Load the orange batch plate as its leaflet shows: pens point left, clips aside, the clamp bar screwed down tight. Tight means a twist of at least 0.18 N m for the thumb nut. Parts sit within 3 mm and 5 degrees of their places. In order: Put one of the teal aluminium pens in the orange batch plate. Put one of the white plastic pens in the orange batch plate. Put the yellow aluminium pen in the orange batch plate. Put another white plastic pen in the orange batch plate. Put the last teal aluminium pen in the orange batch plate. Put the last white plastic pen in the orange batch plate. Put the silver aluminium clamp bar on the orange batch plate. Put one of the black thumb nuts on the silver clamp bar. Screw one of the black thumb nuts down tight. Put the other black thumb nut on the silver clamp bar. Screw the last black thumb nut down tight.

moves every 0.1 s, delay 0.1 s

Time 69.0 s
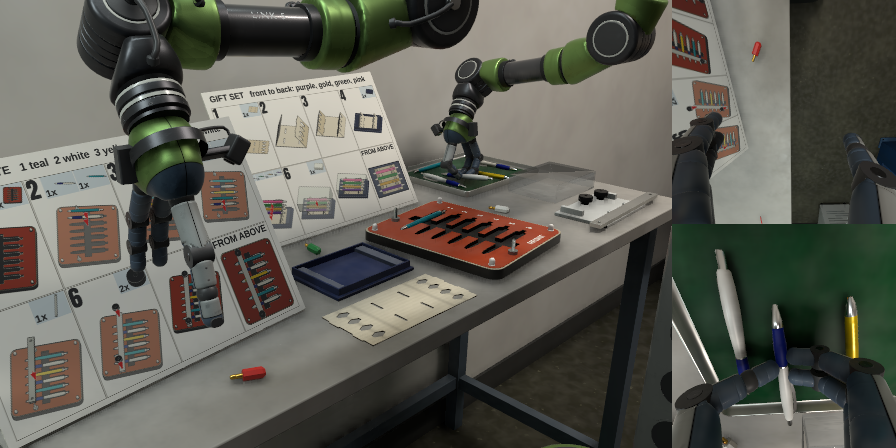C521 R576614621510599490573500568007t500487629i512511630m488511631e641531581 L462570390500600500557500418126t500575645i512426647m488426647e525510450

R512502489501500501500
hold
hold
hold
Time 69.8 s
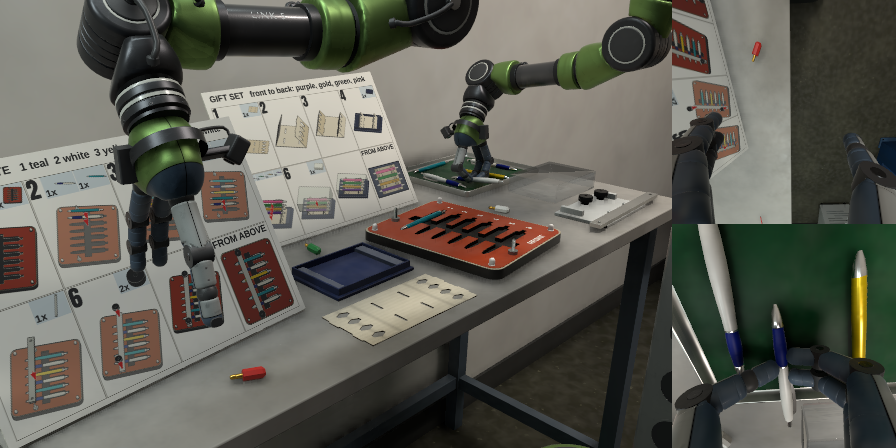C521 R580614617509599490573500569007t500487629i512511631m488511631e646533576 L462570390500600500557500418126t500575645i512426647m488426647e525510450

Rt500498500i500502500m500502500
Rt500496500i500504500m500504500
Rm500504500
Rt500498500i500504500m500505500
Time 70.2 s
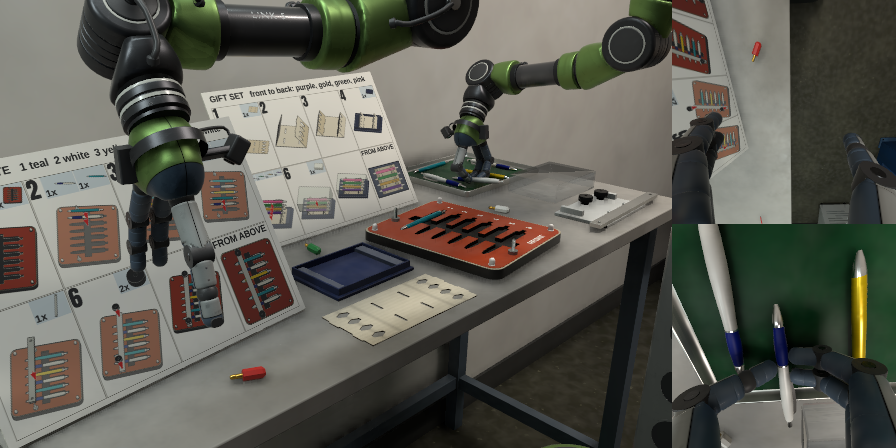C521 R580614617509599490573500569012t500484629i512513631m488513631e646533576 L462570390500600500557500418126t500575645i512426647m488426647e525510450

Rm500503500
hold
R501501500502499498500
R500502500504498497500
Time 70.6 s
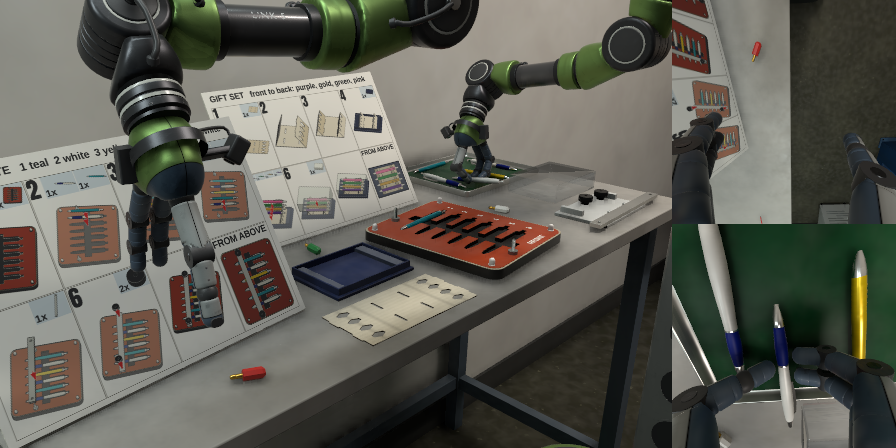C521 R580614617509599490573500569017t500483629i512516631m488517631e646533576 L462570390500600500557500418126t500575645i512426647m488426647e525510450

hold
R500501499502498498500
hold
Rt500499501
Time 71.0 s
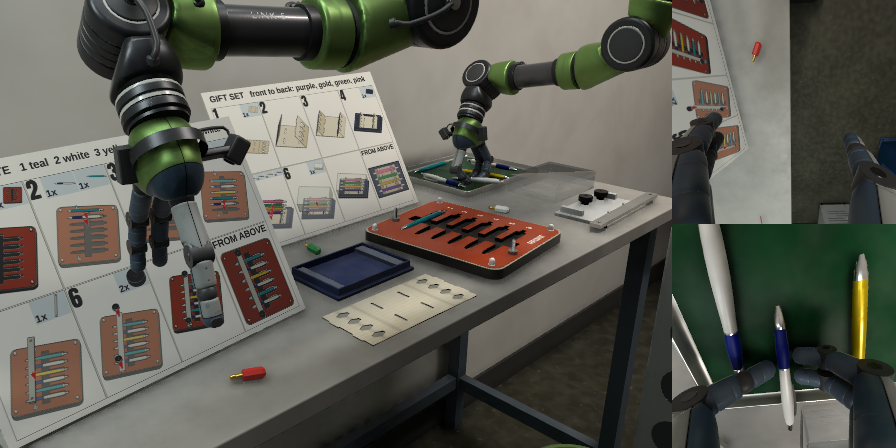C521 R580615617513599494571495570017t500483629i512517631m488517631e645533576 L462570390500600500557500418126t500575645i512426647m488426647e525510450

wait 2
Rt500505500i500495500m500494500
hold
Rt500505500i500495500
Rt500505500i500495500m500494500
